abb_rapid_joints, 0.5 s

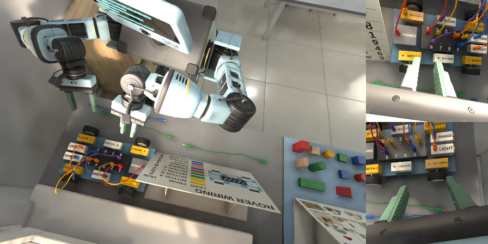R joints 146 50 -73 124 86 -91 59, 520 -175 917, 52 16 -84, 28 -96 -1, 65. L joints 152 20 -80 102 86 -94 83, 552 22 933, 48 -10 -87, -1 -99 11, 25. Torso joints 182. Base. Camera 713 252 1565, -38 -9 -92, -34 94 5
T_ROB_R: MoveAbsJ [145.7,49.9,-72.8,124.3,86.4,-90.7,59.0], vmax, fine, tool0;
T_ROB_R: g_MoveTo 65.3;
T_ROB_L: MoveAbsJ [151.7,19.9,-79.6,101.8,85.7,-93.5,83.5], vmax, fine, tool0;
T_ROB_L: g_MoveTo 24.8;
Set_torso [181.7];
Set_base [0.0,0.0,0.0];

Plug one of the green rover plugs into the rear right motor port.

T_ROB_R: MoveAbsJ [146.7,45.7,-74.7,124.7,85.8,-91.4,64.0], vmax, fine, tool0;
T_ROB_L: MoveAbsJ [147.1,29.9,-74.6,105.7,94.8,-93.4,96.0], vmax, fine, tool0;
Set_torso [182.8];
Set_base [0.0,0.1,0.0];
